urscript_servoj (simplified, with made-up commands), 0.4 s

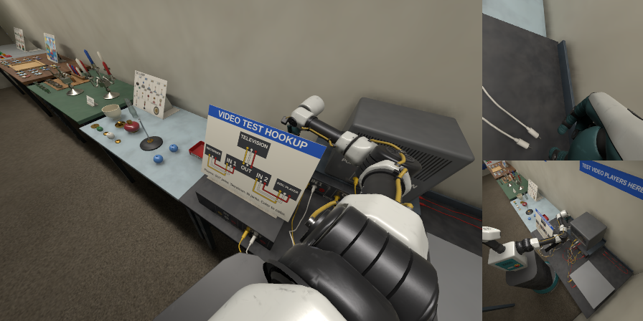R joints 1 74 85 56 -66 18, 397 -662 158, -23 -10 -97, 91 -38 -18, 10, tips 15 29 124, 15 65 126, 7 43 74, -10 41 66, -21 39 60. Torso joints 367. Base. Head -38 45. Camera 66 -57 669, 53 -43 -73, -62 -79 1
servoj([0.0188, 1.2971, 1.4897, 0.9804, -1.1494, 0.3137])
rq_move(228)
set_thumb([0.015, 0.029, 0.124])
set_index([0.015, 0.065, 0.126])
set_middle([0.007, 0.043, 0.074])
set_ring([-0.010, 0.041, 0.066])
set_little([-0.021, 0.039, 0.060])
set_torso([0.367])
set_base([0.000, 0.000, 0.0000])
set_head([-0.6668, 0.7897])

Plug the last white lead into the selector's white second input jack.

servoj([-0.1060, 1.1775, 1.4829, 0.7015, -0.9463, 0.3853])
set_middle([0.007, 0.043, 0.073])
set_ring([-0.010, 0.041, 0.065])
set_base([0.000, 0.000, 0.0005])
